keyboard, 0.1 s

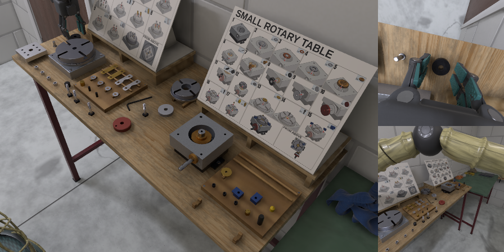R -482 758 1298, 0 100 0, 77 0 64, 58. Base. Camera 1650, 0 71 70, 100 0 0

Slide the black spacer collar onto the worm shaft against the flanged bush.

> a1 f4
